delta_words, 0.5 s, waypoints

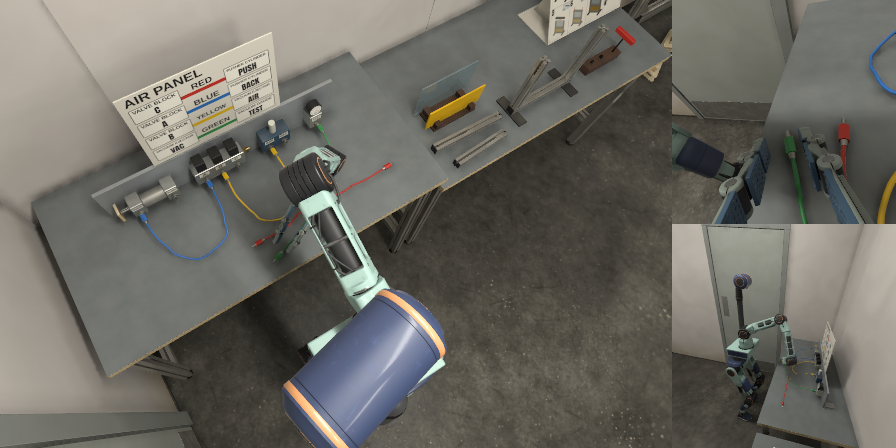R -98 1310 465, -47 59 -66, -81 1 58, 37. Base. Camera 1376, 4 93 37, 100 -4 0

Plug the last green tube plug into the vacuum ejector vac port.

R left 16 down 35 near 19 cw 1 close 9
